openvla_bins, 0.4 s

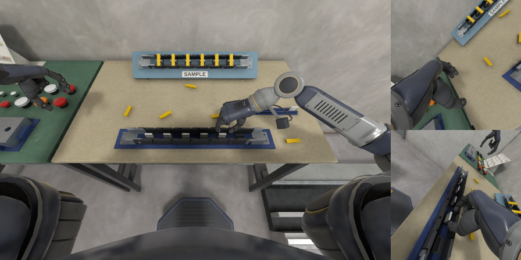R 110 1 542, -13 56 82, -99 -8 -11, 18, tips 15 24 124, 15 70 125, 7 44 69, -10 40 61, -22 40 55. L -435 -103 464, 0 53 85, -18 84 -52, 64, tips 15 -7 125, 24 -86 126, 6 -86 126, -10 -40 66, -21 -40 59. Base. Head 0 58. Camera 1372, 0 -53 -85

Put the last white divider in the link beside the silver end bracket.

195 94 128 131 134 125 48 128 128 128 128 128 128 128 128 130 128 128 129 128 128 129 128 128 128 128 128 128 171 128 128 128 128 128 128 128 128 128 128 128 128 128 128 128 128 128 128 128 128
